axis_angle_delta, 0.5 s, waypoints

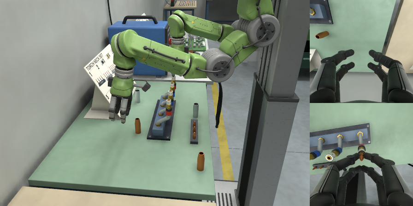R 297 -156 185, 0 0 -100, -12 -99 0, 6, tips 18 -10 146, 18 12 146, -18 5 146, -18 -5 145. L 469 305 200, 17 0 -99, 0 100 0, 34, tips 18 25 147, 18 -25 146, -18 -25 146, -18 25 146. Base. Camera 230 1089 652, 13 -88 -45, -99 -13 -3

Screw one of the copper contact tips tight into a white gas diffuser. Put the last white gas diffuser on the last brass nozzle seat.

right position: 0.5 0.7 0.1; rotation: -0.01 0.00 -1.00 29.3; gripper: 0.0; thumb: 0.0 1.7 -0.9; index: 0.0 -2.4 -1.2; middle: 0.0 -2.2 -1.3; ring: 0.0 2.2 -1.2
left position: 0.0 0.0 0.0; thumb: 0.0 0.0 0.0; index: 0.0 0.0 0.0; middle: 0.0 0.1 0.0; ring: 0.0 -0.1 0.0
base: 0.0 0.0 0.0
